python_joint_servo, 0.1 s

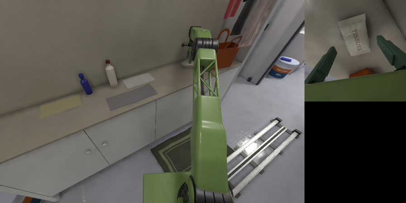R joints 12 65 36 0 79 -98, 1141 -229 72, 0 -1 -100, 100 -7 0, 104. Torso joints 569. Base. Camera 20 189 647, 70 -4 -72, -5 -100 0
arm.servo_j([0.207, 1.131, 0.632, -0.006, 1.378, -1.707])
arm.gripper.move(0.104)
torso.move(0.569)
base.move(0.000, 0.000, 0.000)

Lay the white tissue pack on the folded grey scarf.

arm.servo_j([0.206, 1.129, 0.635, -0.006, 1.376, -1.707])
base.move(0.004, -0.007, 0.000)
